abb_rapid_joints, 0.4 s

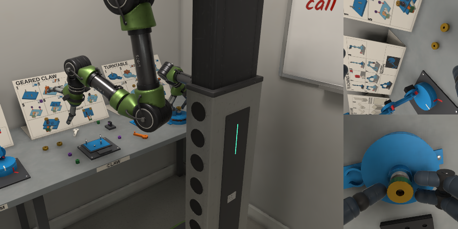R joints -5 -7 103 -40 -103 -83, 409 -264 65, 1 -1 -100, 15 99 0, 30, tips 0 -24 130, 12 23 131, -12 23 131. L joints 19 -16 133 1 -100 -4, 464 341 232, 80 21 -56, -54 -14 -83, 126, tips 0 75 145, 12 -74 147, -12 -74 147. Torso joints 686. Base. Camera -733 751 692, 70 -59 -39, -65 -76 -1
T_ROB_R: MoveAbsJ [-4.8,-6.7,102.6,-40.2,-102.9,-83.0], vmax, fine, tool0;
T_ROB_R: g_MoveTo 29.8;
T_ROB_R: Set_thumb [0.0,-24.2,129.6];
T_ROB_R: Set_index [11.5,22.8,130.6];
T_ROB_R: Set_middle [-11.5,22.6,130.9];
T_ROB_L: MoveAbsJ [19.0,-16.1,132.6,1.2,-100.3,-3.8], vmax, fine, tool0;
T_ROB_L: g_MoveTo 126.1;
T_ROB_L: Set_thumb [0.0,75.2,145.4];
T_ROB_L: Set_index [11.5,-74.1,146.5];
T_ROB_L: Set_middle [-11.5,-74.1,146.5];
Set_torso [685.8];
Set_base [0.0,0.0,0.0];

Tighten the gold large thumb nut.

T_ROB_R: MoveAbsJ [-4.7,-10.9,106.5,-39.5,-88.2,-100.4], vmax, fine, tool0;
T_ROB_R: g_MoveTo 29.9;
T_ROB_R: Set_thumb [0.0,-23.8,129.6];
T_ROB_R: Set_index [11.5,23.1,130.5];
T_ROB_R: Set_middle [-11.5,22.1,130.8];
Set_base [-0.2,0.0,0.0];
